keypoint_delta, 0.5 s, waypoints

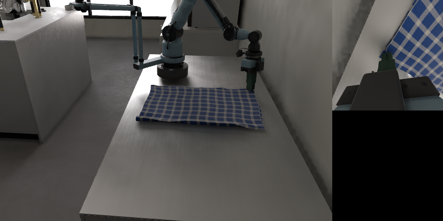R 369 512 1122, 3 99 -13, -79 -6 -61, 2. Camera 540, 0 49 87, 100 0 0

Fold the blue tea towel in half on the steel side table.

R501502501531501524471497477
